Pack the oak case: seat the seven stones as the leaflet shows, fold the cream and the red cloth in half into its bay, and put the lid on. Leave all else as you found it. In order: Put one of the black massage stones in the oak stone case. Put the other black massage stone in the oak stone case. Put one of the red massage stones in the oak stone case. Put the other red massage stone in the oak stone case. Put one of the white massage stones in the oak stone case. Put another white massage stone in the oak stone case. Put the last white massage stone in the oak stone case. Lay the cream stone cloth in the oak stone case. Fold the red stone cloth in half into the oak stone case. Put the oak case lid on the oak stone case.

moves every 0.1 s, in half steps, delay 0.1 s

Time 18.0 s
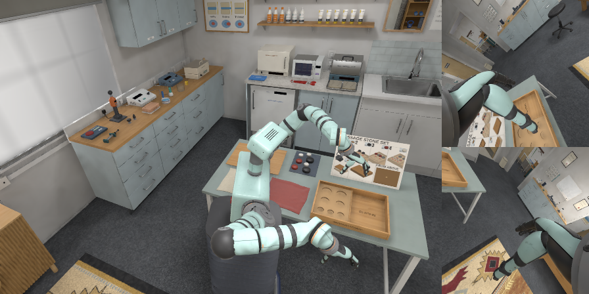C534 R586718382500600501599501484081t513490603i518589604m503590605e482674374 L632696473499600500401499516081t513510603i518411604m503410605e587657549

B523508517
B519506513
B514504510
B509502506
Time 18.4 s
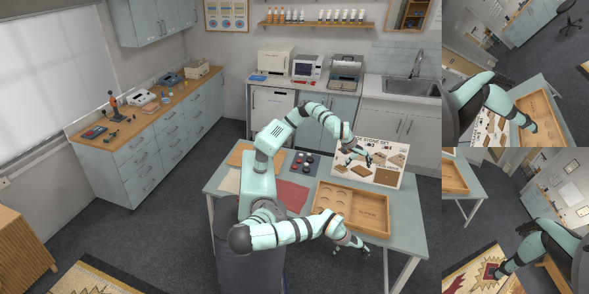C534 R598717390501600500599499489081t513490603i518589604m503590605e499674375 L639694484500600500401500510081t513510603i518411604m503410605e594657556

B504501503
hold
hold
hold
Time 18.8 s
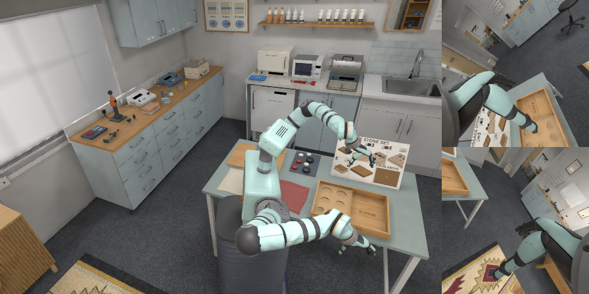C534 R604717390500600500600500491081t513490603i518589604m503590605e503674375 L644695485500600500400500509081t513510603i518411604m503410605e596657557

hold
hold
hold
hold
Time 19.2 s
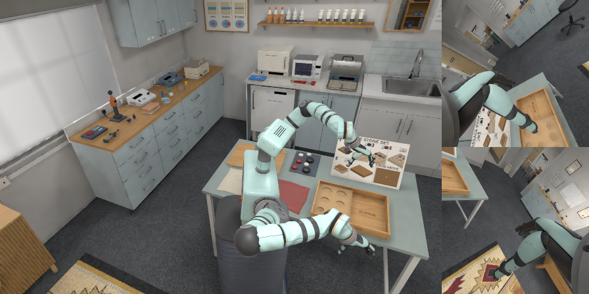C534 R603717390500600500600500491081t513490603i518589604m503590605e504674374 L644695485500600500400500509081t513510603i518411604m503410605e596657557

R488500497
hold
R493504497 L496500498
R506524507500496500500
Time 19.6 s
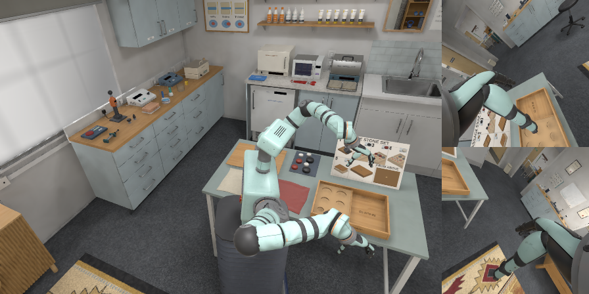C534 R603717391500600500600500491081t513490603i518589604m503590605e504674375 L643695485500600500400500509081t513510603i518411604m503410605e596657557

R519546520500492500500 L499500497
R529564533499488502500
R534576540500486500500
R537582544501486498500
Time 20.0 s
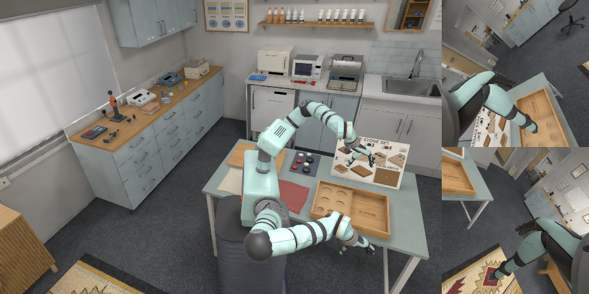C534 R609728397499600500600501497081t513490603i518589604m503590605e511675370 L643695485500600500400500509081t513510603i518411604m503410605e596657557

R537582544501486498500
R537580544501486498500
R539580545501484498500e633656452
R540580547501484498500e628652476
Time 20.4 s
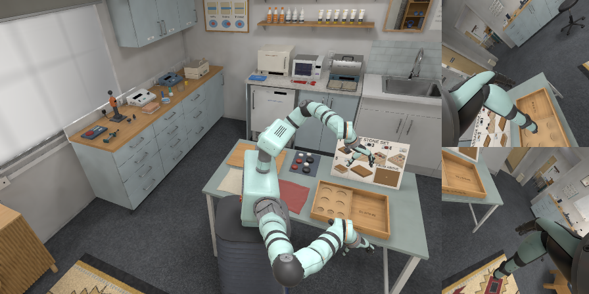C534 R619745408500600500600500508081t513490603i518589604m503590605e532691359 L643695485500600500400500509081t513510603i518411604m503410605e596657557

R541582550501486498500
R543582551499486497500
R542580548499484497500
R536570541501486498500
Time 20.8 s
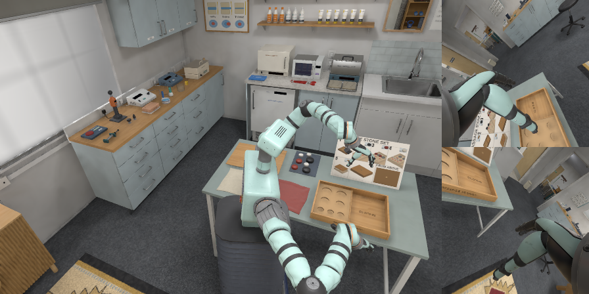C534 R629763420500600500598500519081t513490603i518589604m503590605e552716356 L643695485500600500400500509081t513510603i518411604m503410605e596657557

R529558533500490500500
R514534518498494499500
R502512505
hold
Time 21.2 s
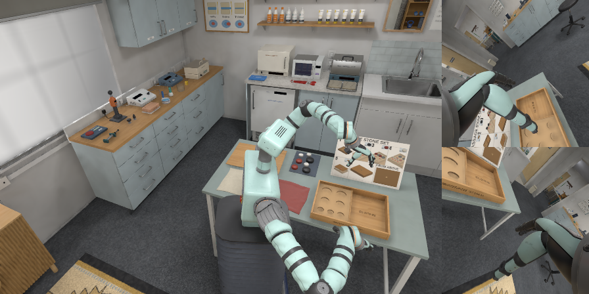C534 R634773426500600500597500526081t513490603i518589604m503590605e561730360 L643695485500600500400500509081t513510603i518411604m503410605e596657557

R497500496501500498500
hold
hold
L498502495500502500500
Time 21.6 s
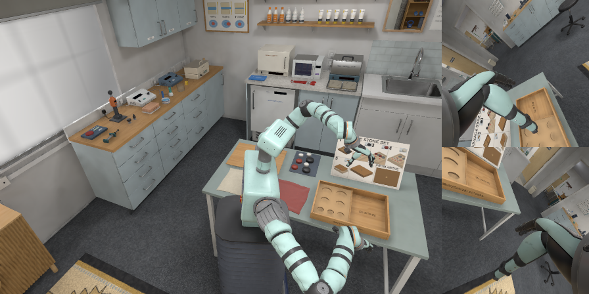C534 R634773426500600500597500526081t513490603i518589604m503590605e561730361 L643695485500600500400500509081t513510603i518411604m503410605e596657557

L497506492501506503500
L496512489500512504500e529532514
L497518488500518504500e541546517
L498522486501524507500e547560518
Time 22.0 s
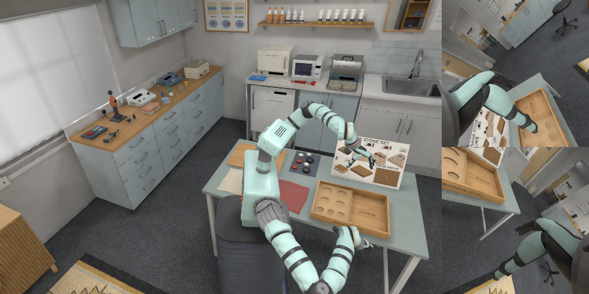C534 R634773426500600500597500526081t513490603i518589604m503590605e561730361 L643696484498600500401498514081t513510603i518411604m503410605e598659557

L500528485498528508500e551572519
L503530488496532509500e553584523
L508530493494536508500e553596529
L514532502490538507500e551610533
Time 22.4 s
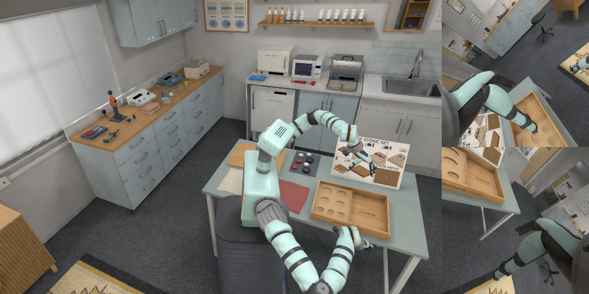C534 R635773426500600500597500526081t513490603i518589604m503590605e561730361 L644703482492600500408492537081t513510603i518411604m503410605e607671559

L522534515487536505500e545622536
Re525514514 L532534530483532503500e535634543
L541538550479528501500e523644546
L550546572479522497500e508650550
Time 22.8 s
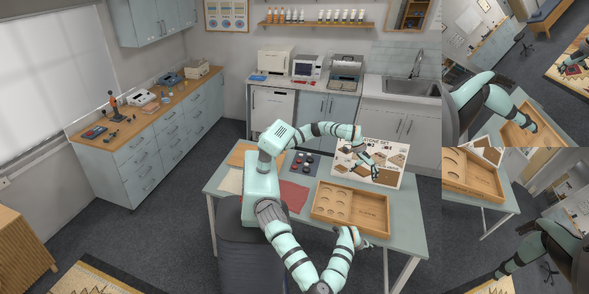C534 R634773426500600500597500526081t513490603i518589604m503590605e561730361 L651710487488599491421495561081t513510603i518411604m503410605e616693566

L557558595478514494500e491652553
R495500496 L560570618479506493500e473652554
L557584643485498491500e454648551
L545600664489490490500e440638549
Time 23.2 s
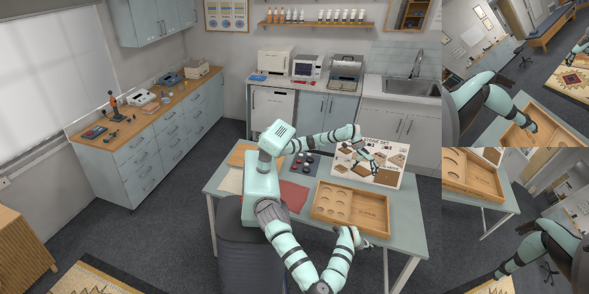C534 R634773426500600500597500526081t513490603i518589604m503590605e561730360 L664724509491597476427510567081t513510603i518411604m503410605e614724577

L528612681495484491500e425626547
L508620696503480493500e414610542
L483624702510478493500e407594538
L459622702512476497500e404578535
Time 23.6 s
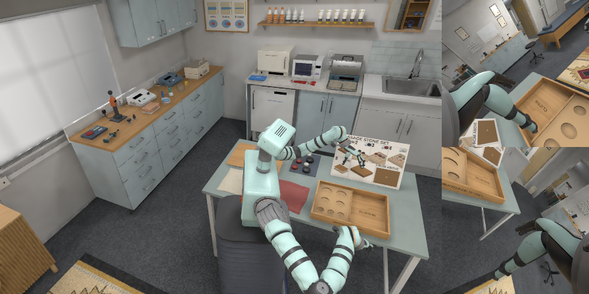C534 R634773426500600500597500526081t513490603i518589604m503590605e561730360 L670749551501596472420517557081t513510603i518411604m503410605e597752589

L438614694518476500500e407562529
L420602681521476503500e412546523
L408588664522478506500e421534518
L404572643522482506500e431522514
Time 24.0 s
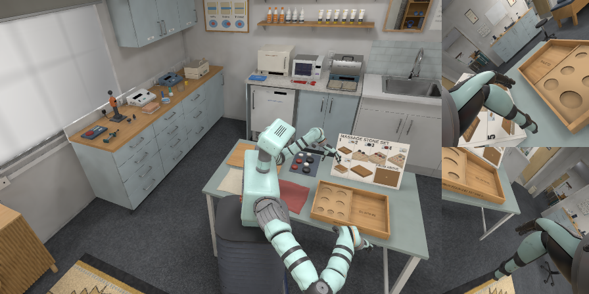C534 R634773426500600500597500526081t513490603i518589604m503590605e561730360 L656773593505599484411512544081t513510603i518411604m503410605e573767597

L409556619519486507500e446512512
L421540593516488508500e460506510
L438528566514490507500e477502507
L459516540509494504500e494498504
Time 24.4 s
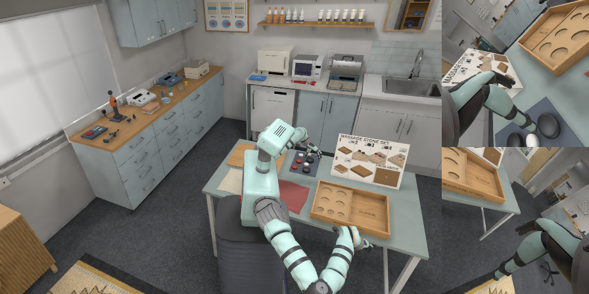C534 R634773426500600500597500526081t513490603i518589604m503590605e561730360 L638785619502600497406503535081t513510603i518411604m503410605e556772601

L480504515e509496500
L493498501502498501500
hold
hold
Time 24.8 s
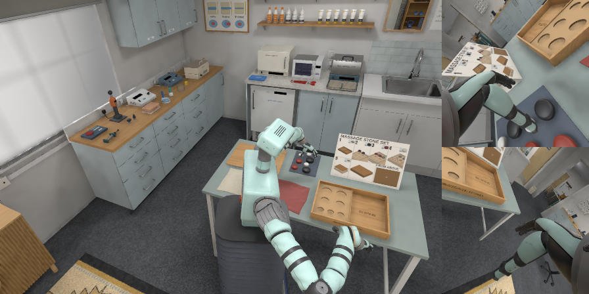C534 R634773426500600500597500526081t513490603i518589604m503590605e561730360 L634786623500600500406500533081t513510603i518411604m503410605e552772601

L495520496t500498501i500502501m500503500
L495544496t500495501i500505501m500505500
L495560496502502501500t500496501m500505500
L496568494t500494500i500505500m500505500e523522469
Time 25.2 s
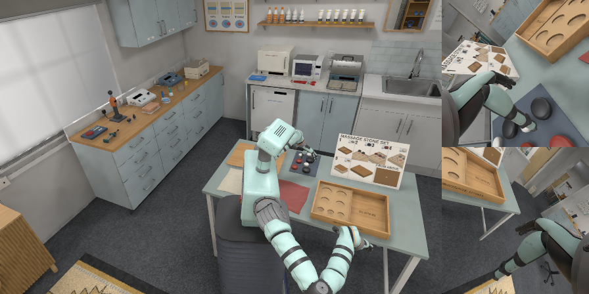C534 R634773426500600500597500526081t513490603i518589604m503590605e561730360 L634793623500600500406500533080t513507604i518415605m503414605e551774599

L496564494t500495500i500504500m500505500e523520469
L495550496t500490501i500506501m500503500e524512478
L495528497t500499500i500501500m500502500
hold
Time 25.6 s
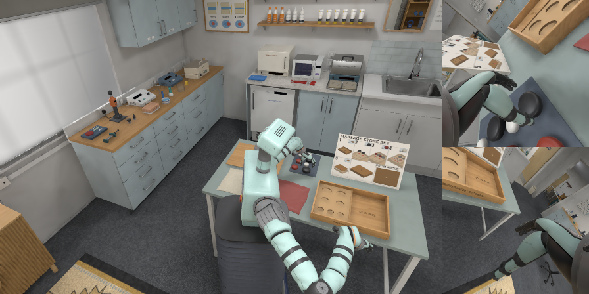C534 R634773426500600500597500526081t513490603i518589604m503590605e561730360 L633806622500600500406500534067t513499605i518421606m503419605e552779593

L497498496
hold
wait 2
L495496496
L495494496
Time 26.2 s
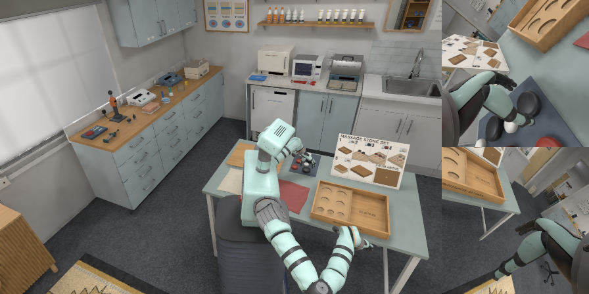C534 R634773426500600500597500526081t513490603i518589604m503590605e561730360 L634806622500600500406500534069t513501604i518420605m503420605e552779592

hold
hold
hold
L497518501t500495500i500505500m500505500
L496538503498500499500
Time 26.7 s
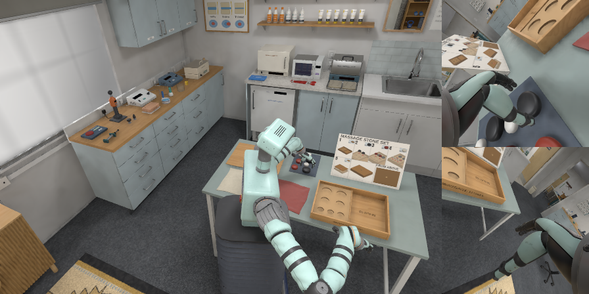C534 R634773426500600500597500526081t513490603i518589604m503590605e561730360 L633806622500600500406500534069t513501604i518420605m503420605e551779592

L497538501t500495500i500505500m500505500
L496526498t500495500i500505500m500505500
L497512496t500495500i500505500m500505500
Lt500495500i500501500m500505500
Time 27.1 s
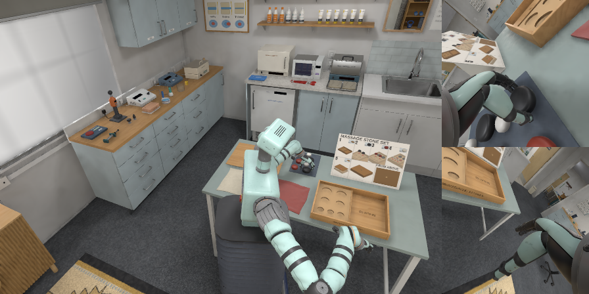C534 R634773426500600500597500526081t513490603i518589604m503590605e561730360 L633814623500600499406500534057t513496604i518426605m504426605e552781590

Lt500495500i500499500m500499500
Lt499500500i500501500m500501500
Lt500495500i500506500m500503500
Lt500488499i500510500m500506499
Lt501483498i500512499m500507499
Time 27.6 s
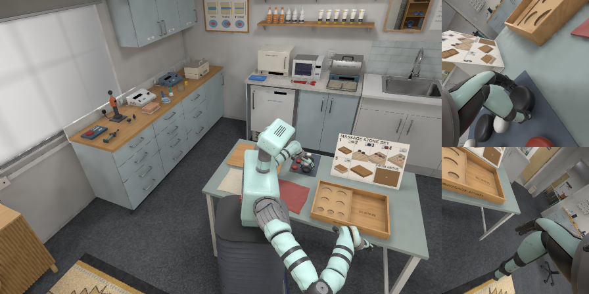C534 R634773426500600500597500526081t513490603i518589604m503590605e561730360 L634814622500600500406500534051t513491604i518428605m503428605e552781590

L495492497
L497468496t501483498i499512499m500507499
L501440494
L510424474500496500500e527486513
L520424452500492500500i500511499
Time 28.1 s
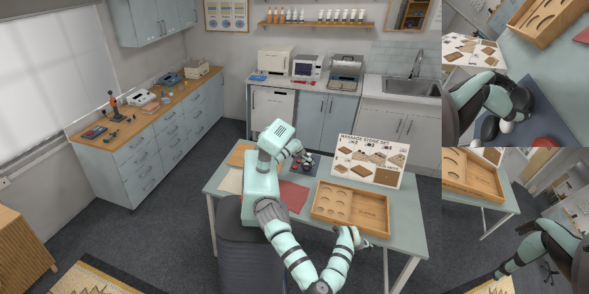C534 R634773426500600500597500526081t513490603i518589604m503590605e561730360 L634808622500600500406500534049t513491604i518429605m503429605e551779592

L535450430500488500500
L544478415500486500500
L546492407498486499500e550516455
L546496407498486499500
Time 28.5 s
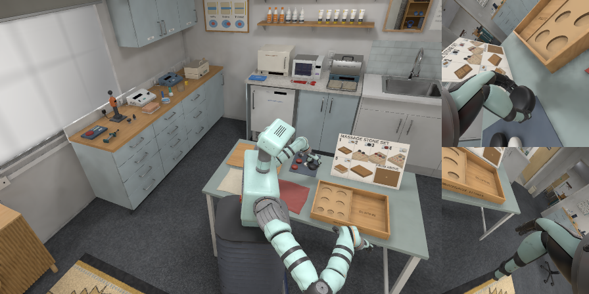C534 R634773426500600500597500526081t513490603i518589604m503590605e561730360 L640798611500600500404500527049t513491605i518429605m503429605e555780590

L546496407499484497500
L546496407501484498500
L546496407500486500500
L546496407500486500500e556502442
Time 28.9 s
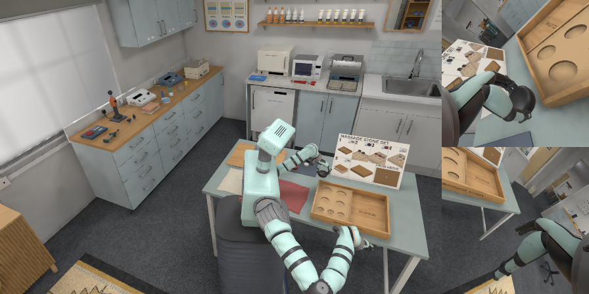C534 R634773426500600500597500526081t513490603i518589604m503590605e561730360 L652798589500600500401500514049t513491605i518429605m503429605e563784579

L546498407500486500500
L544498406500486500500
L544498406501484498500
L543502412499486497500
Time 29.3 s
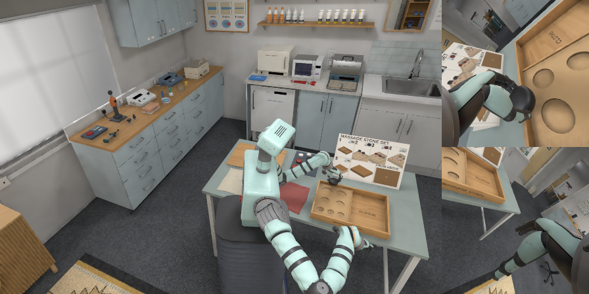C534 R634773426500600500597500526081t513490603i518589604m503590605e561730360 L663798569499600500400499503049t513491605i518429605m503429605e573785565

L529522438501490498500e529488485
L513540467e512494508
L501532487
L495510497498500499500
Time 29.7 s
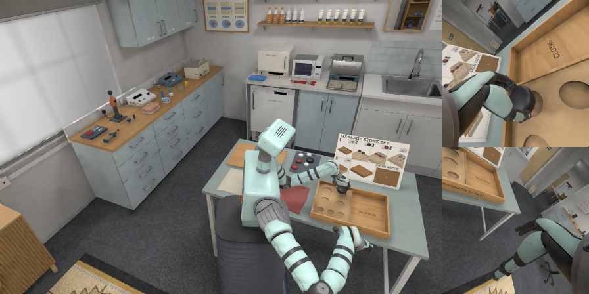C534 R634773426500600500597500526081t513490603i518589604m503590605e561730360 L670801555500600500400500495049t513491605i518429605m503429605e577785559

hold
hold
L499512497
L500524500
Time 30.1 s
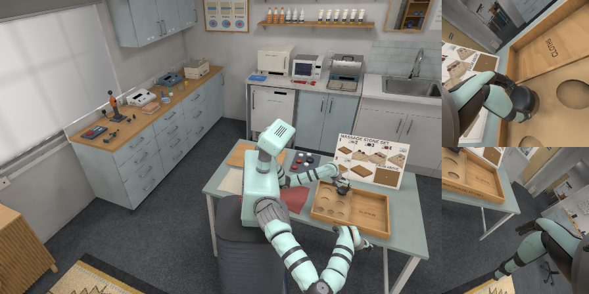C534 R634773426500600500597500526081t513490603i518589604m503590605e561730360 L670804555500600500400500495049t513491605i518429605m503429605e576785559

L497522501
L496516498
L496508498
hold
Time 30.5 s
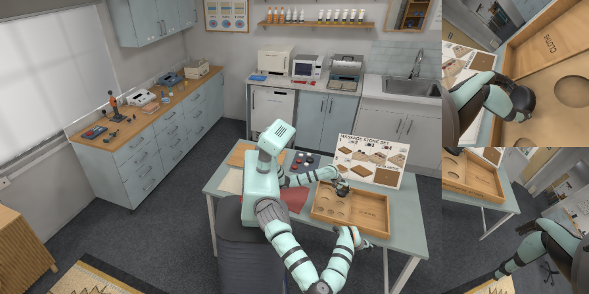C534 R634773426500600500597500526081t513490603i518589604m503590605e561730360 L671809555500600499400500495049t513491605i518429605m503429605e575785560

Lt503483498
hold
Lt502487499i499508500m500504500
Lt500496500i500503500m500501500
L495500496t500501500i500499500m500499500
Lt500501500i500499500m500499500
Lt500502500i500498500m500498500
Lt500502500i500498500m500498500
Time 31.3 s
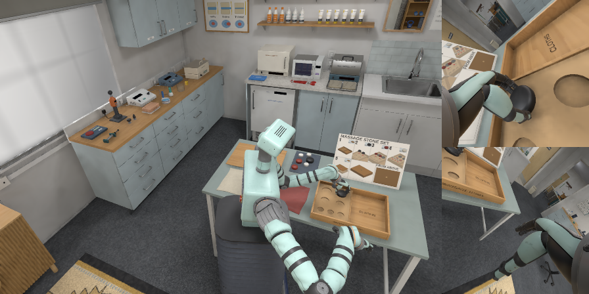C534 R634773426500600500597500526081t513490603i518589604m503590605e561730360 L671809555500600500400500495052t512492604i518427605m503429605e575785560

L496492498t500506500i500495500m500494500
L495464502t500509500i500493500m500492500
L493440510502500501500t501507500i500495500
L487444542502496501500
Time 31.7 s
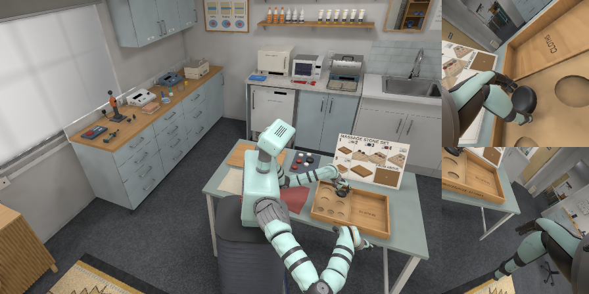C534 R634773426500600500597500526081t513490603i518589604m503590605e561730360 L671806555500600499400500495063t512498605i518422605m503423605e576785560

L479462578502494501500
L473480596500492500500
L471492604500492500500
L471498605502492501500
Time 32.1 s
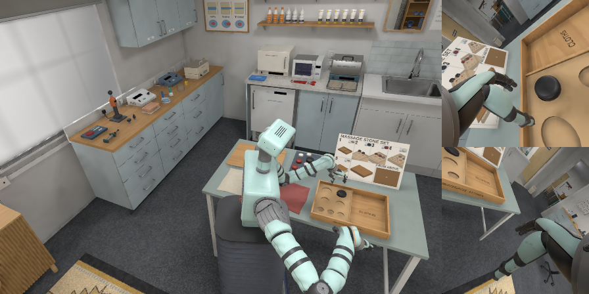C534 R634773426500600500597500526081t513490603i518589604m503590605e561730360 L668798567500600500400500491069t513502605i518420605m503420605e575784566

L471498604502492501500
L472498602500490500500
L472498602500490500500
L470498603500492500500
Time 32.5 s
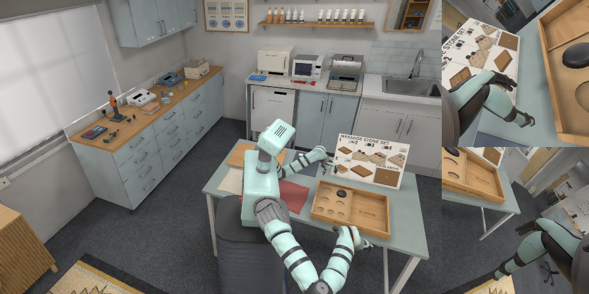C534 R634773426500600500597500526081t513490603i518589604m503590605e561730360 L662798594500600500401500484069t513502605i518420605m503420605e570782577

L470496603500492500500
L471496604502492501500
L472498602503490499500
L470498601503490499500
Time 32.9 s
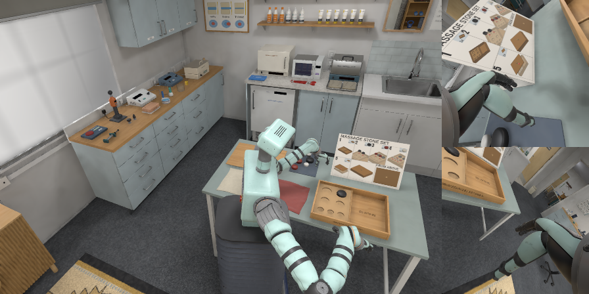C534 R634773426500600500597500526081t513490603i518589604m503590605e561730360 L656798617499600500402499478069t513502605i518420605m503420605e567778588

L470496601500492500500
L470500601500492500500
L472508593503492499500
L479530563503494499500
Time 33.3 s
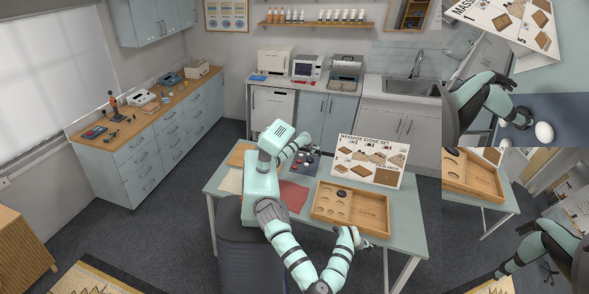C534 R634773426500600500597500526081t513490603i518589604m503590605e561730360 L651798638499600499404499473069t513502605i518420605m503420605e565772597

L487548527
L493536506
hold
hold
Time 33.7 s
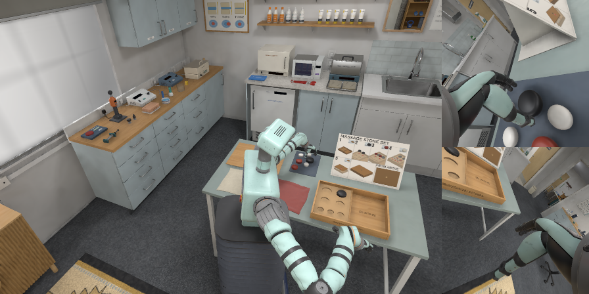C534 R634773426500600500597500526081t513490603i518589604m503590605e561730360 L648806650500600500405500470069t513502605i518420605m503420605e565769599

hold
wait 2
L496498494
hold
hold
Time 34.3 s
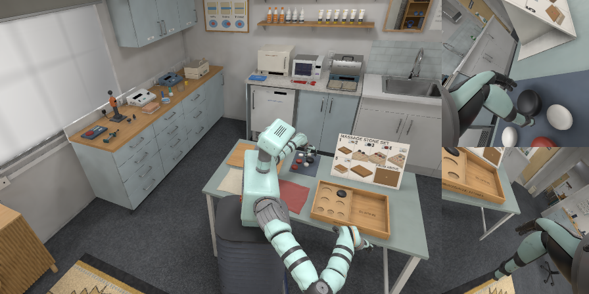C534 R634773426500600500597500526081t513490603i518589604m503590605e561730360 L648807650500600500405500469069t513502605i518420605m503420605e565770599

hold
L496516494t500495500i500505500m501505500
L498532495
L495532496t500495500i500505500m500505500
L495522496t500495500i500505500m500505500
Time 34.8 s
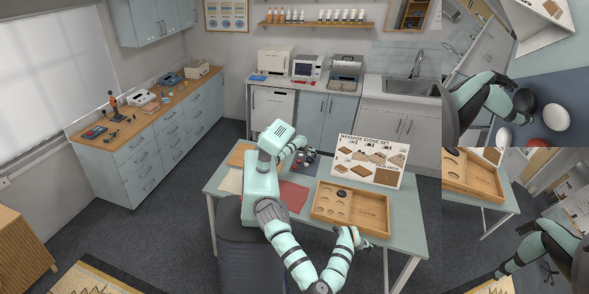C534 R634773426500600500597500526081t513490603i518589604m503590605e561730360 L648812650500600500405500470061t513498605i518424605m504424605e565770598

L495510496t500495500i500505500m500505500
Lt500496500i500505500m500505500
Lt500496500i499500500m500500501
Lt500499500i500501500m500500501
Lt500493500i500505500m500502500
Lt500487499i500510500m500506499
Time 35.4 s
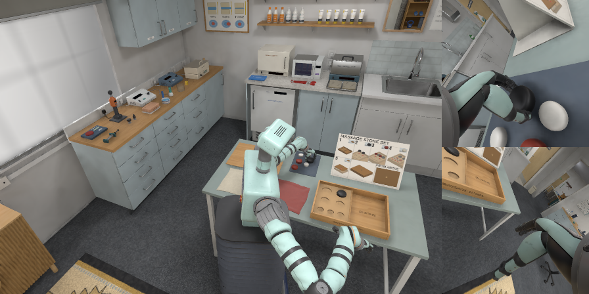C534 R634773426500600500597500526081t513490603i518589604m503590605e561730360 L648814650500600500405500470053t513493605i518428605m503428606e566771598

Lt500484498i499512499m500507498
L496492494
L496468494t501483498i499513499m500507499
L495440491e524482505
L497424472
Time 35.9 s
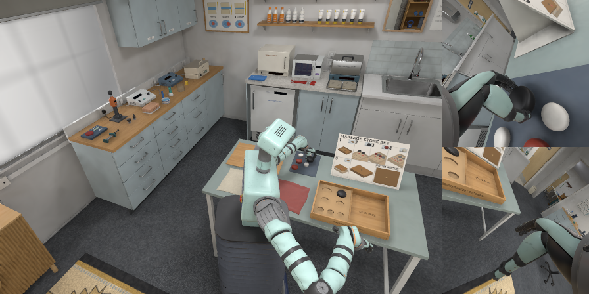C534 R634773426500600500597500526081t513490603i518589604m503590605e561730360 L648810650500600500405500469049t513492604i518430605m503430605e565771598

L500424447
L501448423
L500476405
L500492396498500499500
